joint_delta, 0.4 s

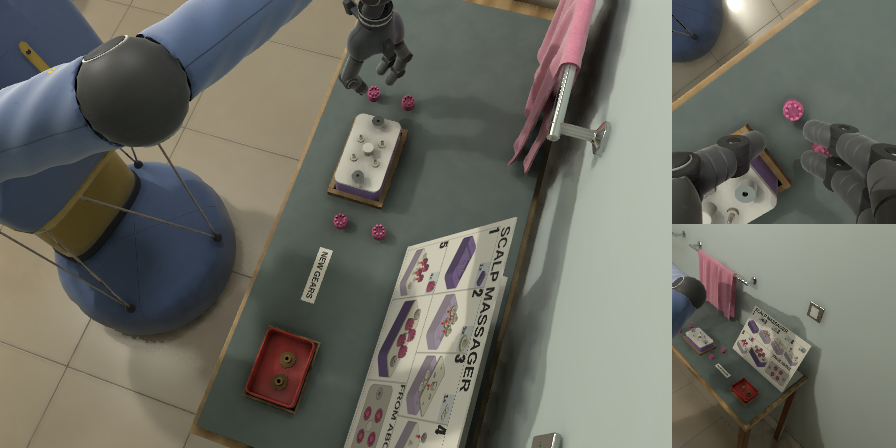R joints 120 -18 -106 81 -69 32 129, 615 396 104, -1 0 -100, 47 88 0, 33, tips 0 -29 177, 15 27 178, -15 27 178. Torso joints 480. Camera 942 -238 1114, -23 30 -93, 87 48 -5

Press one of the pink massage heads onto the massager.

R487479481497530492443501t500500500i500500500m500500500 T501
